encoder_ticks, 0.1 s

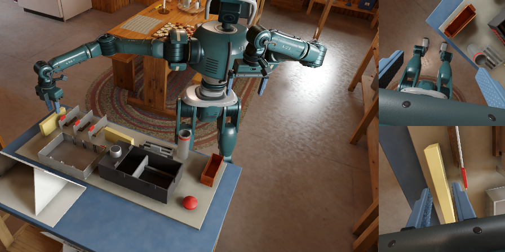R joints 104 114 -108 59 -92 82 -24, 104 -773 110, 0 0 -100, 51 86 0, 31. L joints 114 9 -78 79 112 -109 76, 417 -11 418, 0 0 -100, 0 -100 0, 110. Torso joints 476. Base. Camera 1257 -388 1000, -74 17 -65, 14 99 9
3233,3345,814,2716,1002,2985,1778,31,3349,2149,1158,2943,3319,809,2912,110,476,0,0,2048

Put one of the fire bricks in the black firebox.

3237,3345,803,2714,1004,2976,1776,31,3349,2149,1158,2942,3319,809,2912,110,476,0,0,2048
